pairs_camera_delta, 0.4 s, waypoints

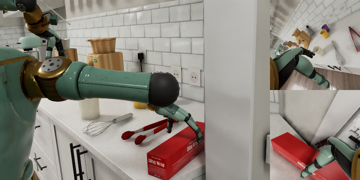R 141 126 783, 28 83 48, 78 10 -62, 81, tips 13 -10 103, 18 89 104, 3 90 105. L -252 -92 865, 7 97 23, -20 24 -95, 81, tips 13 10 103, 18 -89 104, 3 -89 105. Camera 385, -7 -97 -23

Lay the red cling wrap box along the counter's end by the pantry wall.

R: position x=-1 y=+30 z=+3 rotation rx=-0.3 ry=+0.1 rz=+0.2 thumb thumb_x=+0 thumb_y=+0 thumb_z=+0 index index_x=+0 index_y=+0 index_z=+0 | L: position x=+1 y=+0 z=+3 rotation rx=+0.0 ry=+0.0 rz=-0.1
